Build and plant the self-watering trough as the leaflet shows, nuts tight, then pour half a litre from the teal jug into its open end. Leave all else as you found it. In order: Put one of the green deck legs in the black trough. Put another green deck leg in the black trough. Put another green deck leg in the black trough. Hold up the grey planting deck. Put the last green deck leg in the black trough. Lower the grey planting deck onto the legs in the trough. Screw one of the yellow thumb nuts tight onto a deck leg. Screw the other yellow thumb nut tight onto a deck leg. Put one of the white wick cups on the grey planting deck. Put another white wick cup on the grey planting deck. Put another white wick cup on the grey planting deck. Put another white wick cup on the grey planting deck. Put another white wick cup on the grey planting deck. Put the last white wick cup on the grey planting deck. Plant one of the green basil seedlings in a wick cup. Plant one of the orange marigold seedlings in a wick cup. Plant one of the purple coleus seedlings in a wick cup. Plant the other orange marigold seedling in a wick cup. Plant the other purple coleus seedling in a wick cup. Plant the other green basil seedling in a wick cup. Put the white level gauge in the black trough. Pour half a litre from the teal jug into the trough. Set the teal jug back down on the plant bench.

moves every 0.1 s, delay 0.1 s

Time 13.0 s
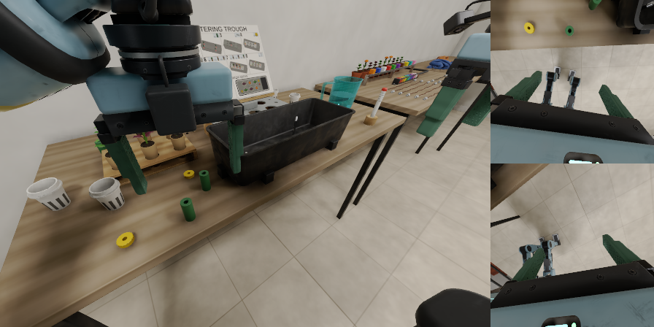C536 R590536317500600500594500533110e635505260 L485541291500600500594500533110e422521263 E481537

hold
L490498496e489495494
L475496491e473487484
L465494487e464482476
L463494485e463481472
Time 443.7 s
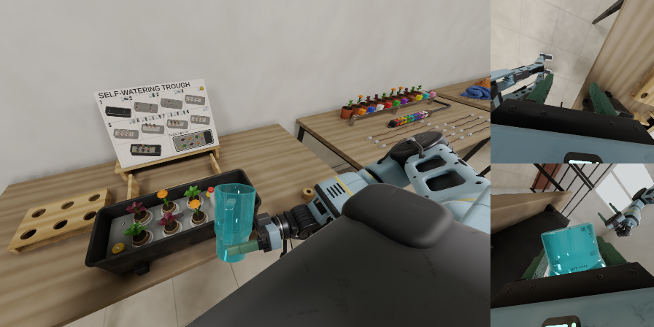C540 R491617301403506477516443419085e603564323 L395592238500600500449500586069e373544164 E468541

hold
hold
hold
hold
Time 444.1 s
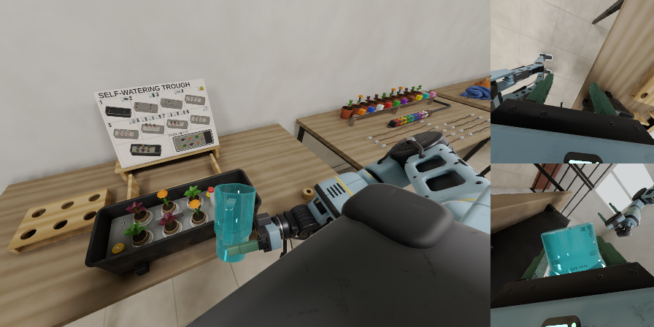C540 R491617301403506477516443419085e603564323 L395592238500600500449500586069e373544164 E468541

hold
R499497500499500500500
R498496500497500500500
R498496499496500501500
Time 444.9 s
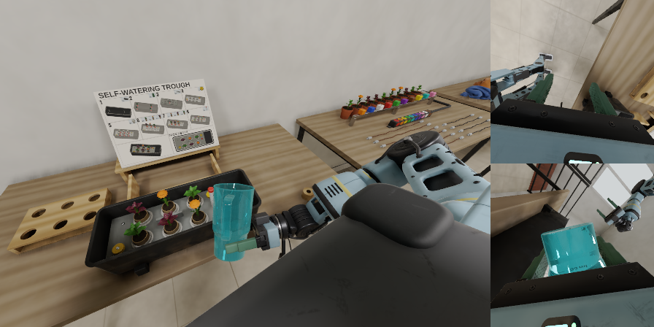C540 R489615301403503476517437424085e601565324 L395592238499600500449500586069e373544164 E468541

R498498500497500500500
R499498499497500500500
R499497499497500501500
R499497498497500501500
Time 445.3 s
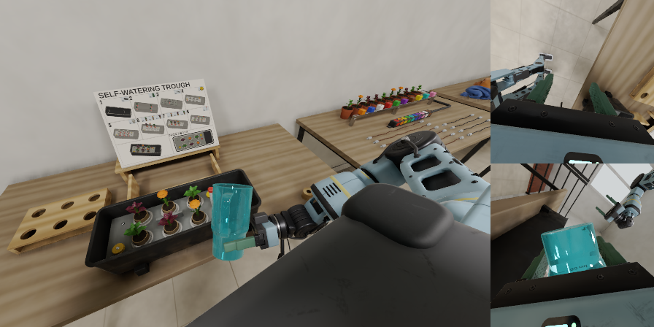C540 R489615301403502476517433428085e601565325 L395592238500600500449500586069e373544164 E468541

R500498499498500501500
R500498499498500501500
R500498499498500500500
R500497499498500500500
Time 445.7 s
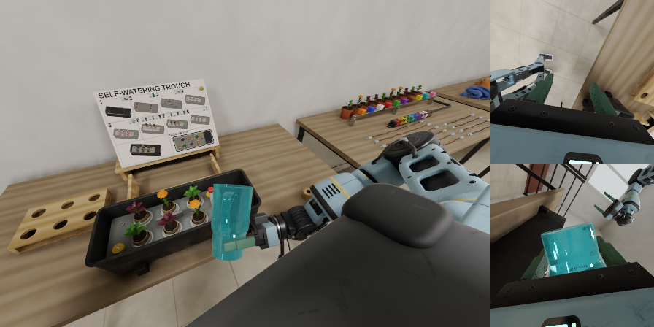C540 R488615301403500476517430431085e600565325 L395592238500600500449500586069e373544164 E468541

R500497499499500501500
R500498499499500501500
R499498499498500501500
R499498499498500500500
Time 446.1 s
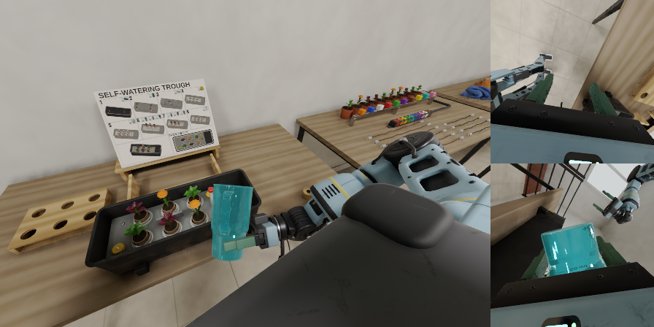C540 R488614300403499476517428433085e600565325 L395592238500600500449500586069e373544164 E468541

R500498499498500500500
R500497499
R500497499499500501500
R500498499498500501500
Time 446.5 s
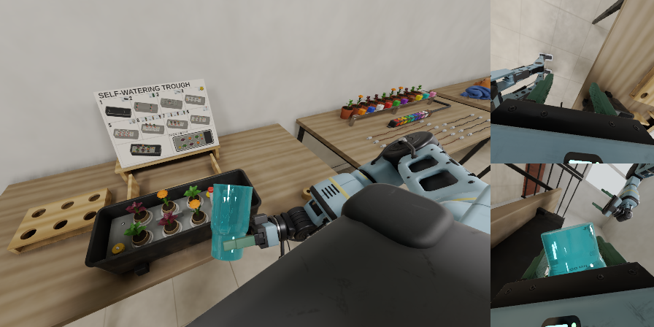C540 R488614300403498476517425436085e600565325 L395592238500600500449500586069e373544164 E468541

R500498499498500501500
R500498499499500500500
R500498499499500500500
hold
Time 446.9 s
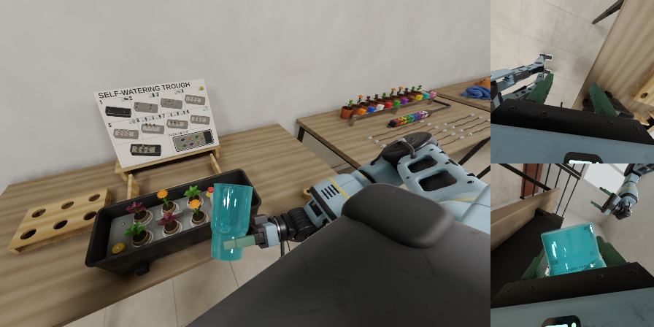C540 R488613300403497476518423438085e600566325 L395592238500600500449500586069e373544164 E468541

hold
hold
hold
hold
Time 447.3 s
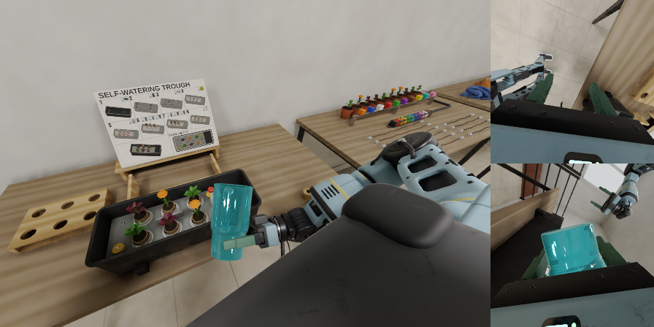C540 R488613300403497477518423439085e600566325 L395592238500600500449500586069e373544164 E468541

hold
hold
hold
hold
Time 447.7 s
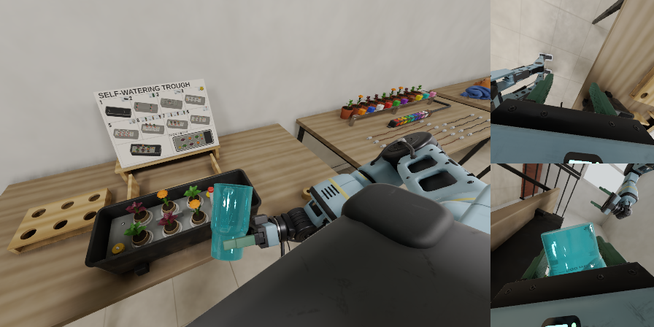C540 R488613300403497476518423439085e600566325 L395592238500600500449500586069e373544164 E468541

hold
hold
hold
hold
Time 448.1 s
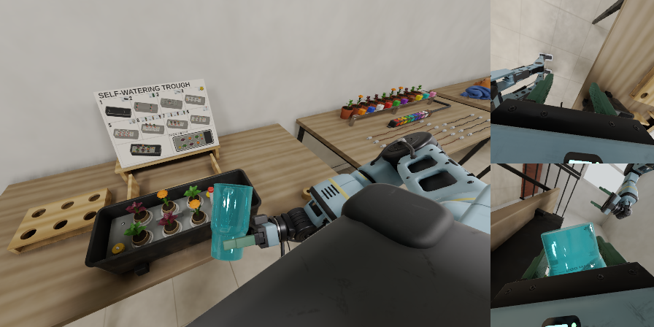C540 R488613300403497476518423439085e600566325 L395592238500600500449500586069e373544164 E468541

hold
hold
hold
hold
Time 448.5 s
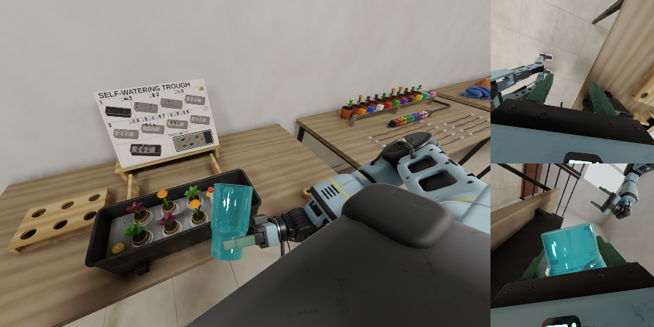C540 R488613300403497476518423439085e600566325 L395592238500600500449500586069e373544164 E468541

hold
hold
hold
hold
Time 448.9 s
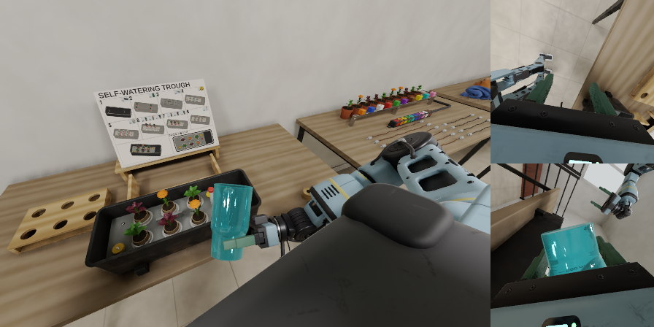C540 R488613300403497476518423439085e600566325 L395592238500600500449500586069e373544164 E468541

hold
hold
hold
hold
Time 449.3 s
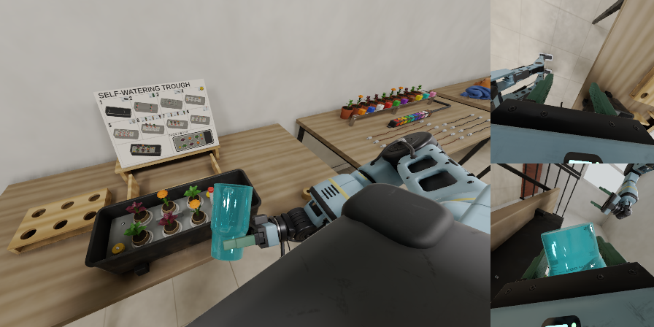C540 R488613300403497476518423439085e600566325 L395592238500600500449500586069e373544164 E468541

hold
hold
hold
hold
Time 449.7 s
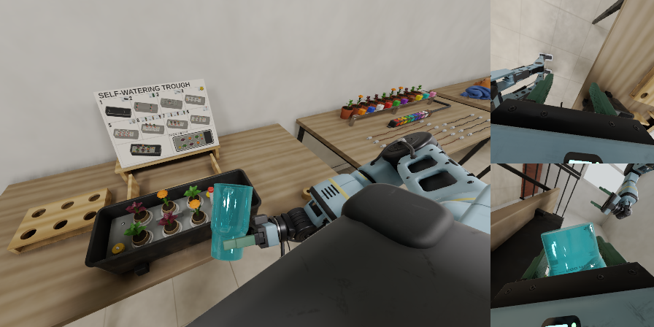C540 R488613300403497476518423439085e600566325 L395592238500600500449500586069e373544164 E468541

hold
hold
hold
hold
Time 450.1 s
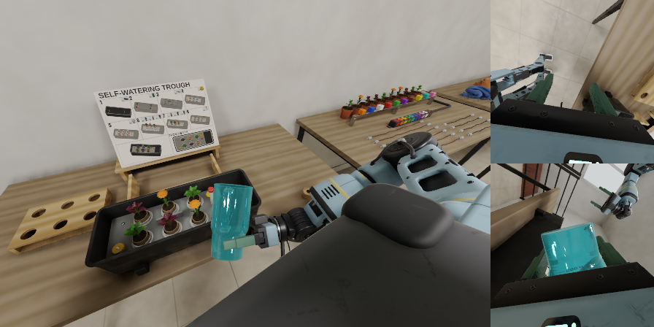C540 R488613300403497476518423439085e600566325 L395592238500600500449500586069e373544164 E468541

hold
hold
hold
hold
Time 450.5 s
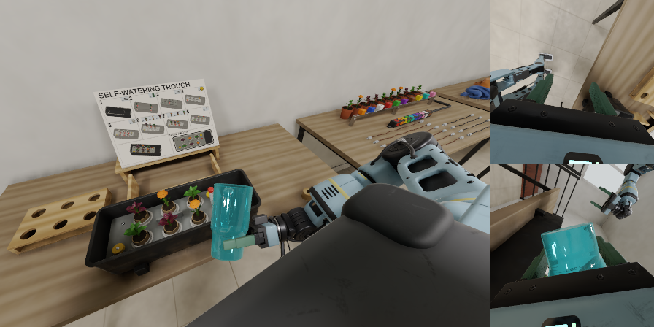C540 R488613300403497476518423439085e600566325 L395592238500600500449500586069e373544164 E468541

hold
hold
hold
hold
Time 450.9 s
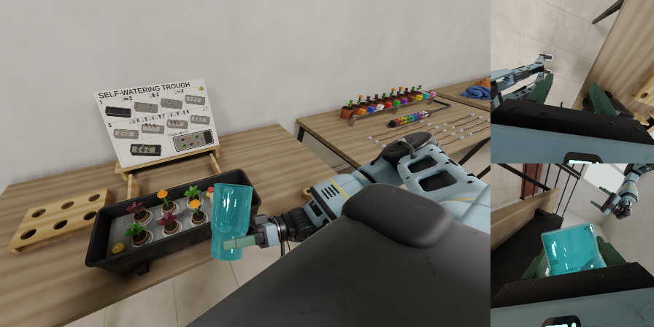C540 R488613300403497476518423439085e600566325 L395592238500600500449500586069e373544164 E468541

hold
hold
hold
hold
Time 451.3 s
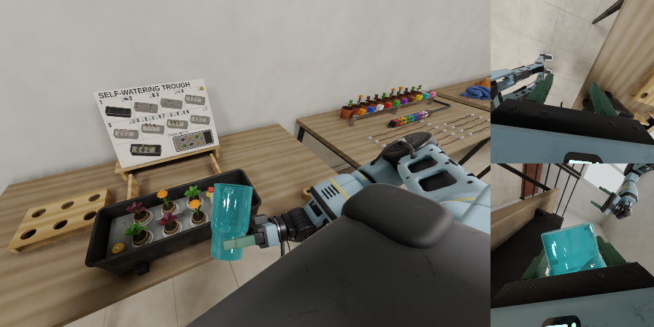C540 R488613300403497476518423439085e600566325 L395592238500600500449500586069e373544164 E468541

hold
hold
hold
hold
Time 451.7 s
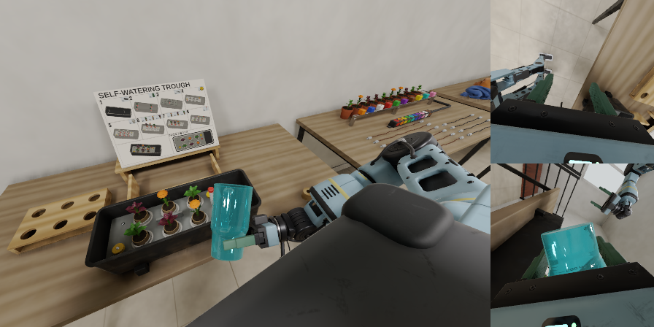C540 R488613300403497476518423439085e600566325 L395592238500600500449500586069e373544164 E468541

hold
hold
hold
hold
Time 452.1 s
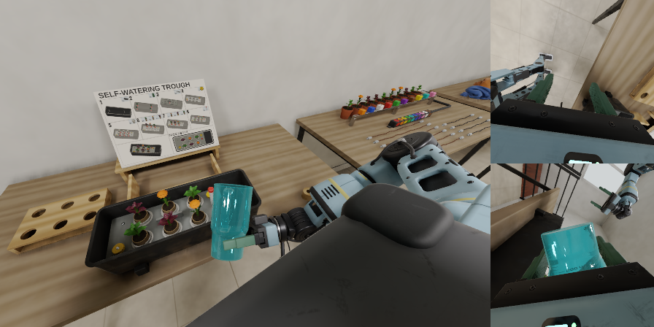C540 R488613300403497476518423439085e600566325 L395592238500600500449500586069e373544164 E468541

hold
hold
hold
hold
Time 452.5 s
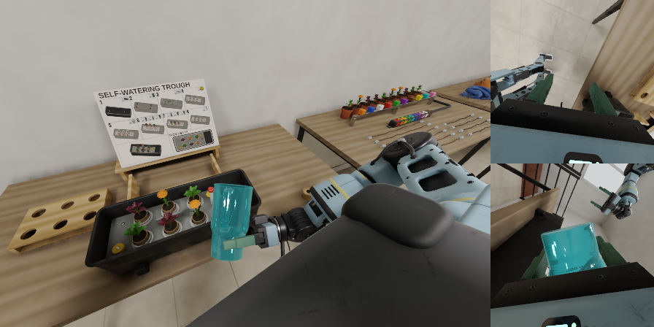C540 R488613300403497476518423439085e600566325 L395592238500600500449500586069e373544164 E468541

hold
hold
hold
hold
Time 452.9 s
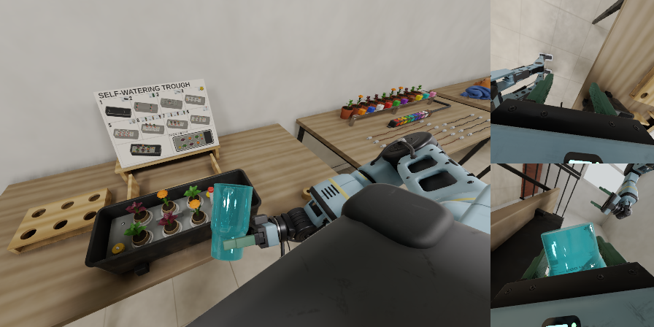C540 R488613300403497476518423439085e600566325 L395592238500600500449500586069e373544164 E468541

hold
hold
hold
hold
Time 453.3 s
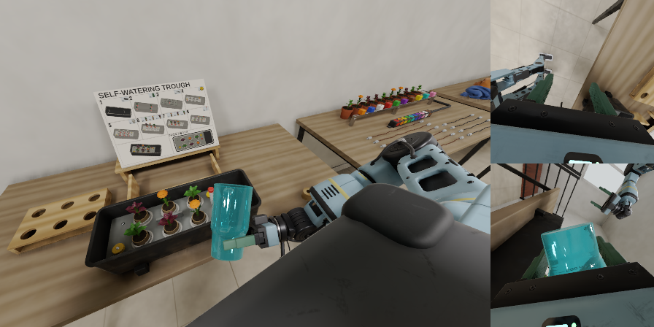C540 R488613300403497476518423439085e600566325 L395592238500600500449500586069e373544164 E468541

hold
hold
hold
hold
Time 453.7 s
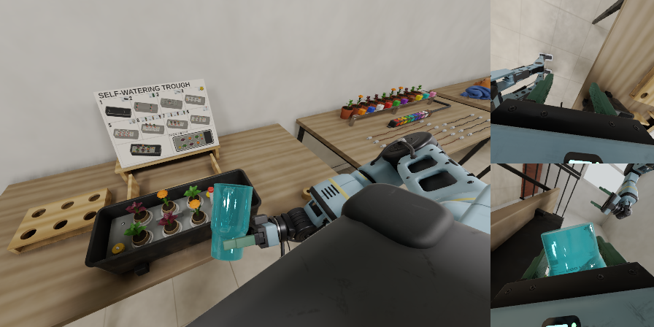C540 R488613300403497476518423439085e600566325 L395592238500600500449500586069e373544164 E468541

hold
hold
hold
hold
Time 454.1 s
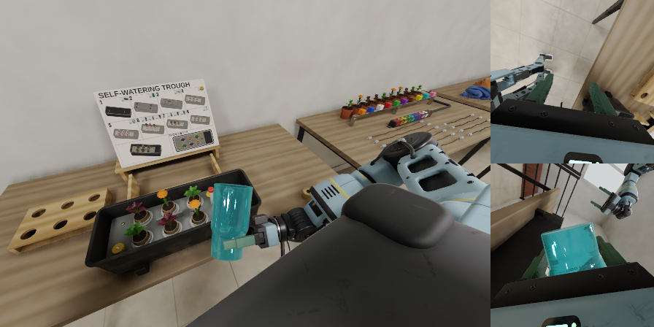C540 R488613300403497476518423439085e600566325 L395592238500600500449500586069e373544164 E468541

hold
hold
hold
hold
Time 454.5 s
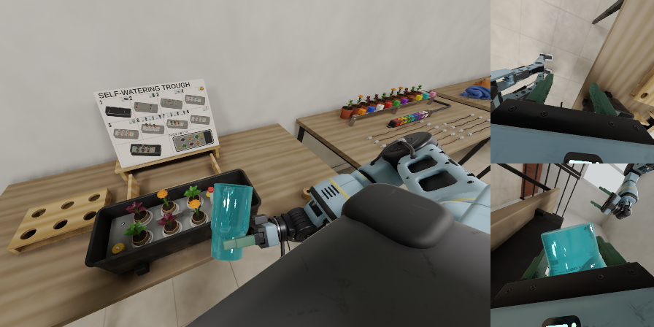C540 R488613300403497476518423439085e600566325 L395592238500600500449500586069e373544164 E468541

hold
hold
hold
hold
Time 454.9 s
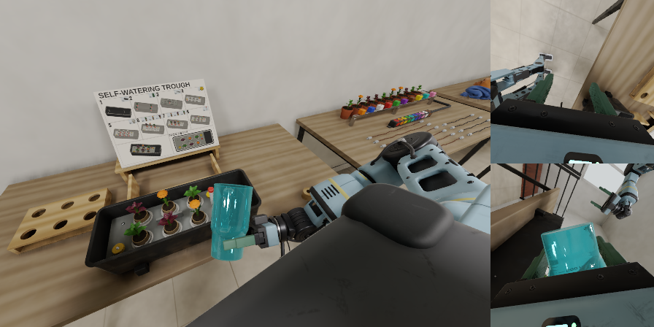C540 R488613300403497476518423439085e600566325 L395592238500600500449500586069e373544164 E468541

hold
hold
hold
hold
